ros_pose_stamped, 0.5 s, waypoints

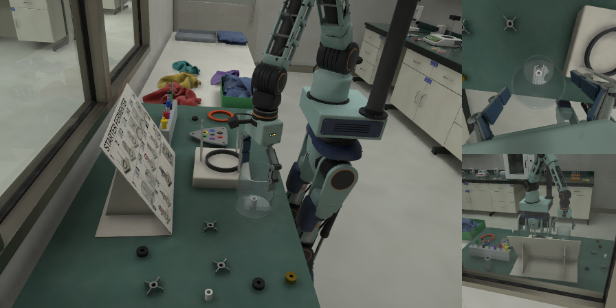R 304 338 114, 0 0 -100, 40 -92 0, 138. Base. Camera 443 1136 642, -7 -86 -50, -100 3 8
pose: {position: {x: 0.3042, y: 0.3376, z: 0.1141}, orientation: {x: -0.979, y: -0.204, z: 0.002, w: 0.001}}
gripper: {position: 0.1380}
base: {forward: 0.0000, left: 0.0000, turn_left: 0.000}

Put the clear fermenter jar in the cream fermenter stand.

pose: {position: {x: 0.3022, y: 0.3377, z: 0.0981}, orientation: {x: -0.979, y: -0.205, z: -0.001, w: 0.003}}
base: {forward: -0.0001, left: 0.0003, turn_left: 0.000}
